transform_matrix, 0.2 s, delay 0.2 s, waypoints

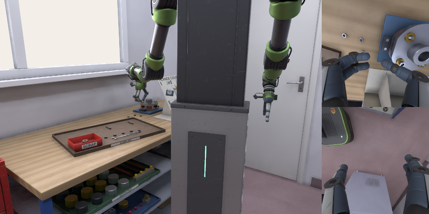R 599 -220 45, 0 0 -100, 100 0 0, 126, tips 0 -75 146, 12 74 147, -12 74 147. L 546 575 93, 1 -1 -100, 97 -23 2, 22, tips 0 20 129, 12 -19 130, -12 -19 130. Base. Camera -929 -129 436, 91 35 -23, 35 -94 -1
right matrix: 0.000 1.000 -0.002 0.599 1.000 0.000 -0.001 -0.220 -0.001 -0.002 -1.000 0.045; gripper: 0.126; thumb: 0.000 -0.075 0.146; index: 0.012 0.074 0.147; middle: -0.012 0.074 0.147
left matrix: 0.227 0.974 0.014 0.546 0.974 -0.227 -0.009 0.575 -0.006 0.016 -1.000 0.093; gripper: 0.022; thumb: 0.000 0.020 0.129; index: 0.012 -0.019 0.130; middle: -0.012 -0.019 0.130
base: 0.000 0.000 0.000

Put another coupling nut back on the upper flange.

right matrix: 0.000 1.000 -0.002 0.600 1.000 0.000 -0.001 -0.220 -0.001 -0.002 -1.000 0.045
left matrix: 0.050 0.999 0.004 0.516 0.999 -0.050 0.000 0.597 0.000 0.004 -1.000 0.059; thumb: 0.000 0.020 0.130; index: 0.012 -0.019 0.131; middle: -0.012 -0.019 0.131
